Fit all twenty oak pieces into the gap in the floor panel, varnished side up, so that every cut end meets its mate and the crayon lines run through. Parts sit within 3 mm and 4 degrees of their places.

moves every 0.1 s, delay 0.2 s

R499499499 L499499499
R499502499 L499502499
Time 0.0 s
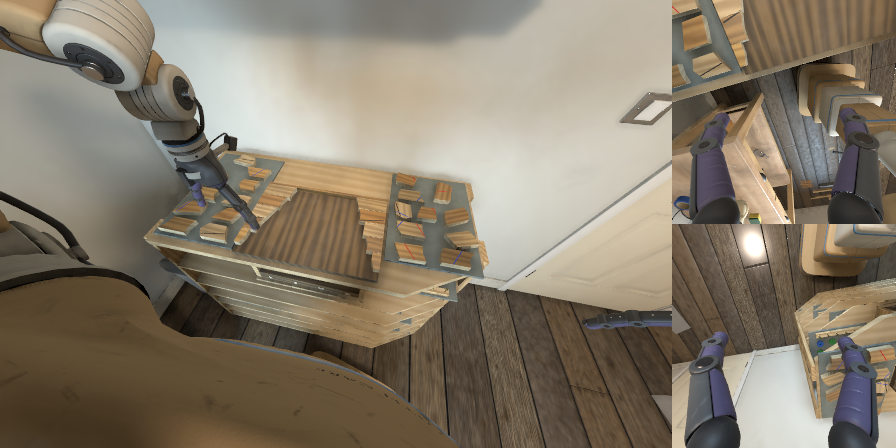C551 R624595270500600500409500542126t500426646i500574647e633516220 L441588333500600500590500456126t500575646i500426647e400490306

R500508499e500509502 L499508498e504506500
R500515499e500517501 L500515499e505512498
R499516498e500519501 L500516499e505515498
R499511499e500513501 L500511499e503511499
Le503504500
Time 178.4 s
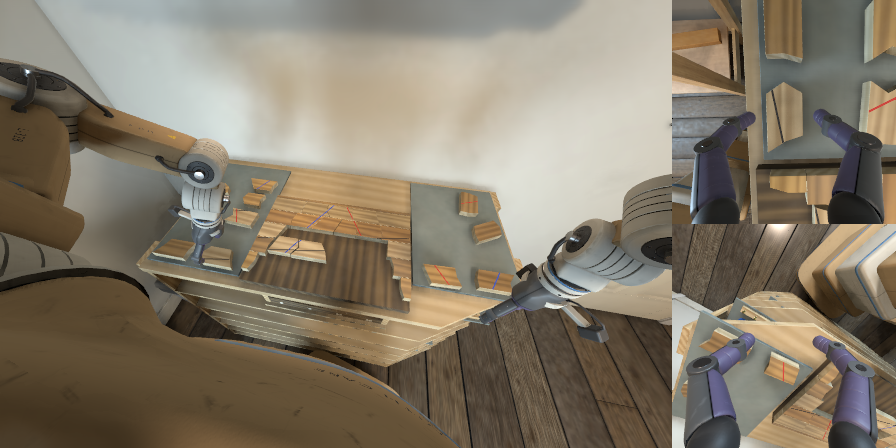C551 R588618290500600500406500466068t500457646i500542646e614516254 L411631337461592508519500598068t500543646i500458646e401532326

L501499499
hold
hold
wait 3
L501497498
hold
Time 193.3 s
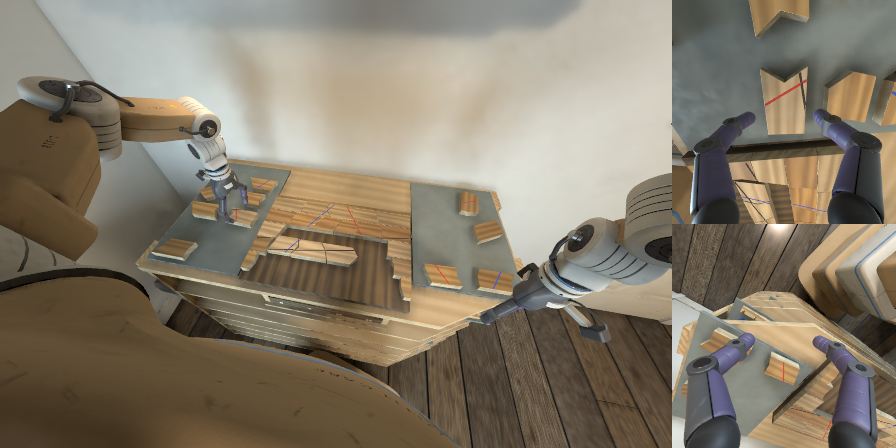C551 R588617290500600500406500466068t500457646i500542646e614516254 L420636376500600500526500597068t500543646i500458646e407538330

L501507497
hold
hold
hold
Lt500488500i500512500
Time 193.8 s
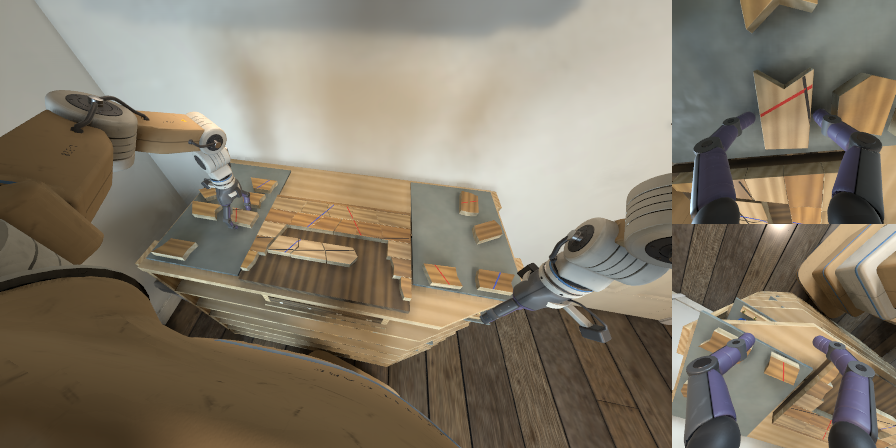C551 R588617290500600500406500466068t500457646i500542646e614516254 L420642375500600500526500596068t500543646i500458646e409542330

hold
Lt500488500i500512500
Lt500497499i500506499
Lt500490498i500517496
Lt500484496i500526493
Lt500483496i500526493
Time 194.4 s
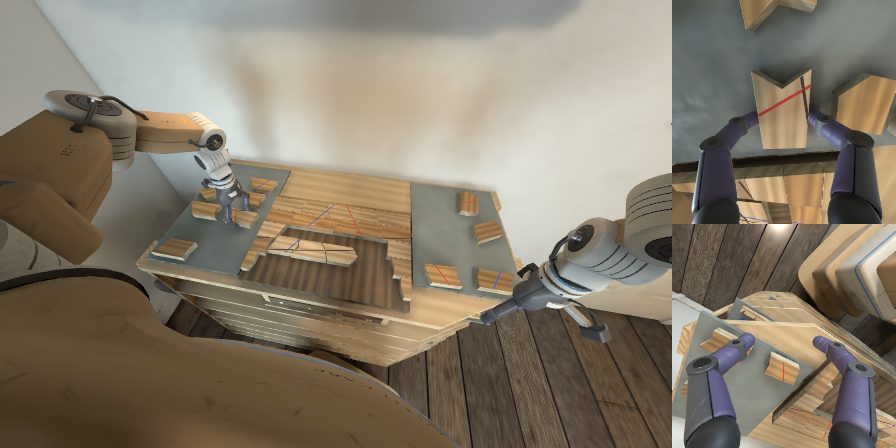C551 R588617290500600500406500466068t500457646i500542646e614516254 L420642375500600500526500597053t500535646i500465647e409542330

L500498499t500480495i500527492
L500495499
L501491498
L504486497
L508481495
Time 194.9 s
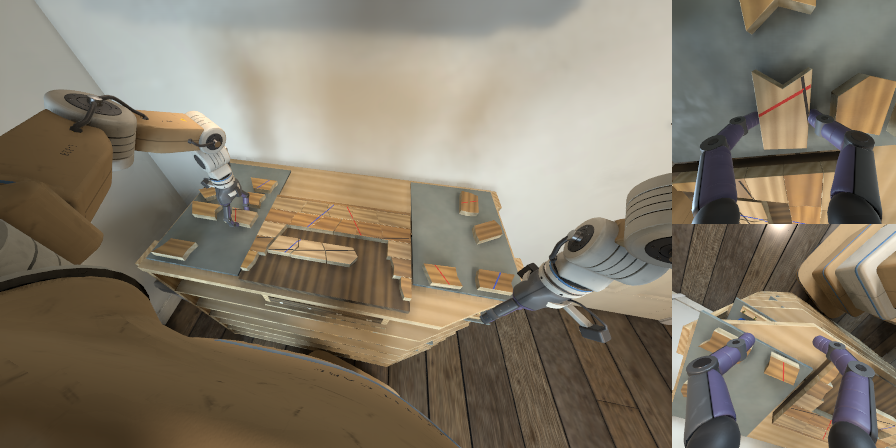C551 R588617290500600500406500466068t500457646i500542646e614516253 L420641376500600500526500596051t500534646i500467646e409542330

L518480491
L530482487500499500500
L542487483
L551491478
L556493475499499500500
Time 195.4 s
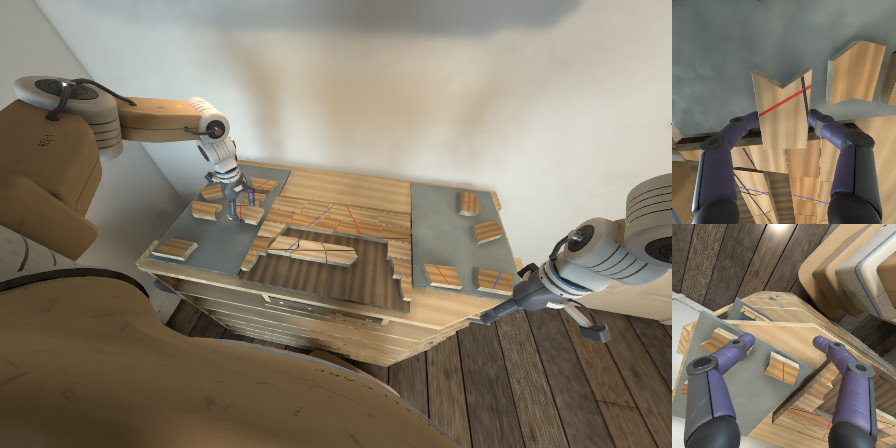C551 R588617290500600500406500466068t500457646i500542646e614516254 L429633372500600501525499597051t500534646i500467646e407537330

L557494475e529498511
L558495474500499499500e532498512
L556495474500498499500
L556495475
L557495475499499500500
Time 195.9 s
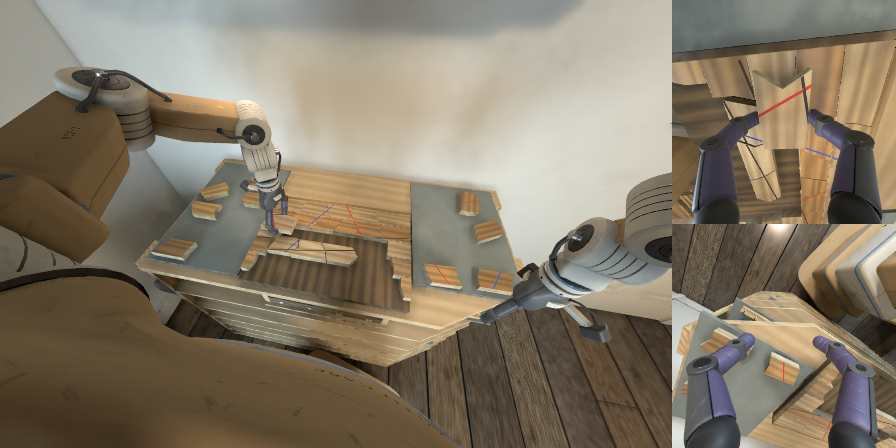C551 R588617290500600499406500466068t500457646i500542646e614516254 L457631361500600501524499597051t500534646i500467646e418536334

L557495476
L557495477500499500500e554495501
L557495477e555493496
L558495474500499499500
L555496473e553499489
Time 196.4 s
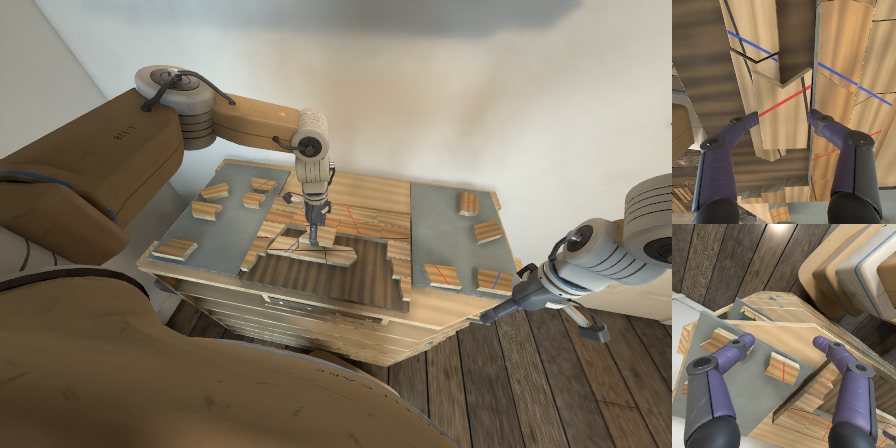C551 R588617290500600500406500466068t500457646i500542646e614516254 L491629347499600501522500598051t500534646i500467646e442537337

L552496475500499500500e554496483
L544496480e546500482
L534497485500499499500e533502484
L523500490
L511501495
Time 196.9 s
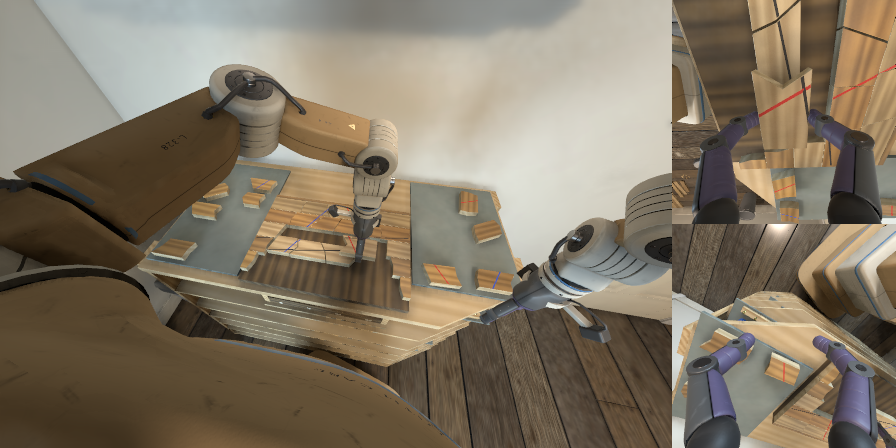C551 R587617290500600500406500466068t500457646i500542646e613516254 L518628335499600500520500598051t500534646i500467646e469535330

L502502497
L499501498
L499500499
hold
hold
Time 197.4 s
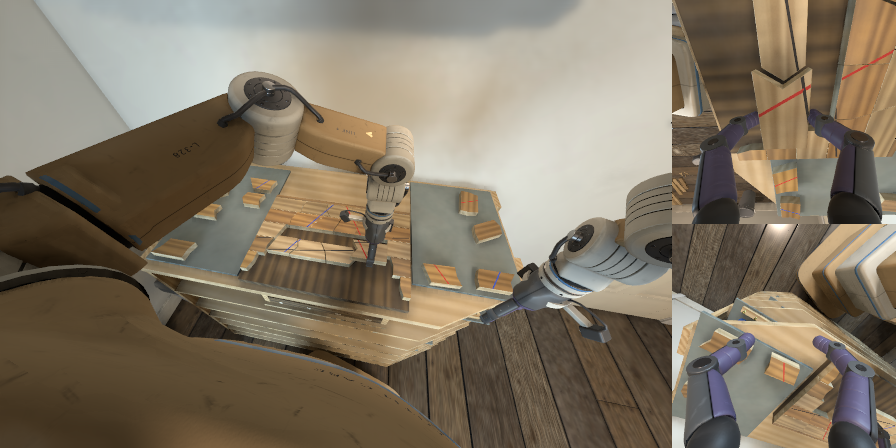C551 R588617290500600500406500466068t500457646i500542646e613516254 L524629333500600500519500598051t500534646i500467646e475536326

hold
hold
L498499499
L497499500
L496499500
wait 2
L499503499500500497500
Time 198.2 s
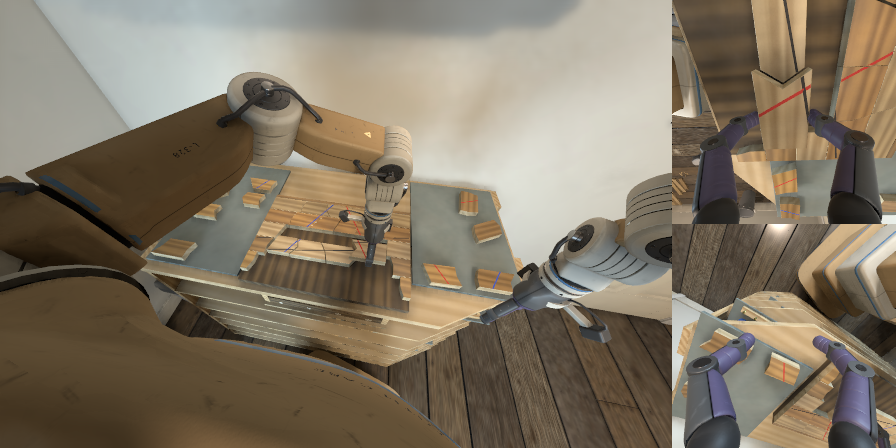C551 R588617290500600500406500466068t500457646i500542646e613516254 L523629334500600500519500598051t500534646i500467646e475536327

L500507499499500494500
L500509499499500493500
L500510499499500493500
L499509499
L498505500500499498500
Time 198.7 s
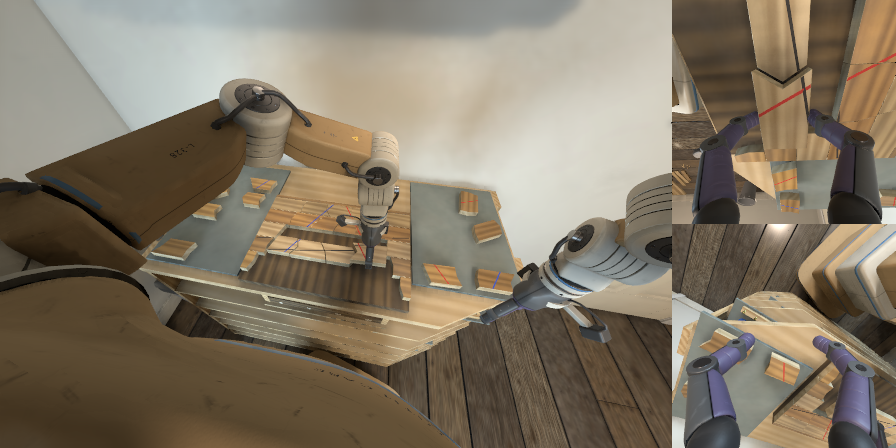C551 R588617290500600500406500466068t500457646i500542646e613516254 L524633334508600499519499598051t500534646i500467646e471538329

hold
L498499499
L497499499
L496499500
L495499500
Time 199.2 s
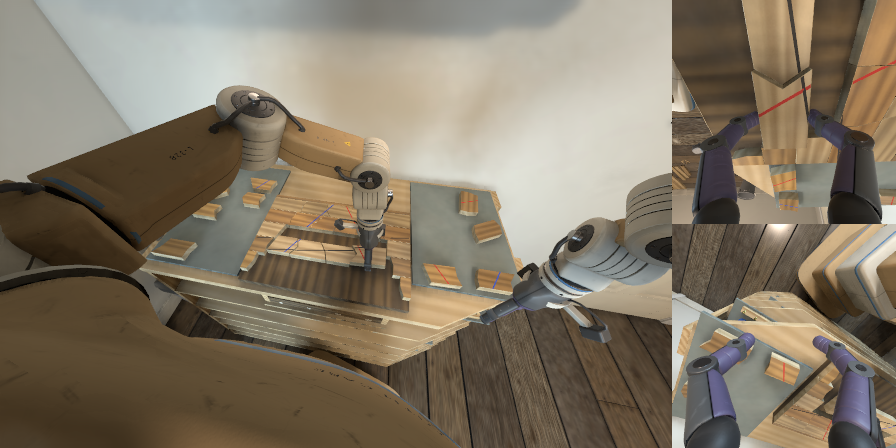C551 R588617290500600500406500466068t500457646i500542646e613516254 L523635334511599499519499598051t500534646i500467646e468541330

hold
L498499499500500501500
L499500499501500503500
L500502499501500505500
L501502499501500507500
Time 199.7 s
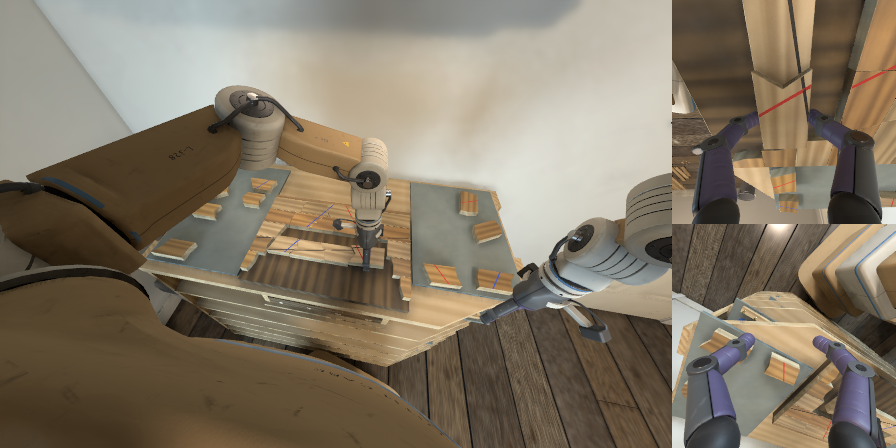C551 R588617290500600500406500466068t500457646i500542646e613516254 L522636334510600499519499598051t500534646i500467646e467541330

L501503499501500506500
L501504499501500504500
L500505499501500502500
L499505499
L499504499
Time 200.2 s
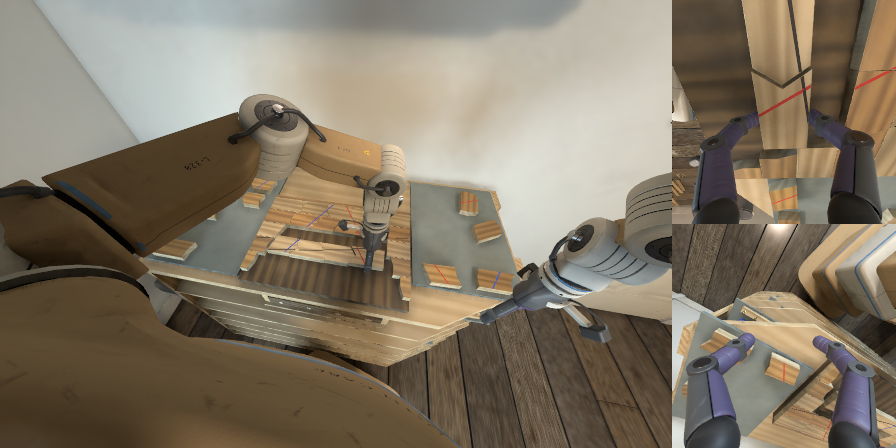C551 R587617290500600500406500466068t500457646i500542646e613516254 L523638334500600500519500598051t500534646i500467646e476542326

L499502498
hold
hold
R497499500500496500500t500498500i500502500 Lt500485497i500521496
R494500502499491500500 Lt500495499i500507499
